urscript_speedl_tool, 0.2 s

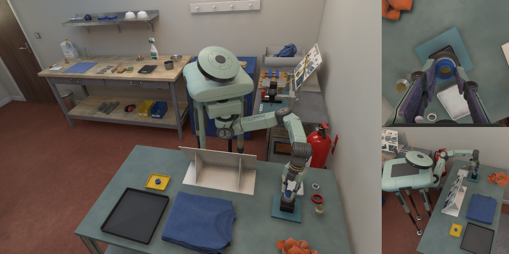R 376 986 754, -9 99 -8, -70 0 72, 32. Base. Camera 1977, -6 59 80, 99 11 0

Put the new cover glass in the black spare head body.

speedl(in_tool([-0.022, -0.006, 0.018, 0.00, 0.00, 0.00]), a=5)
rq_move(215)
set_base([0.000, 0.000, 0.00])
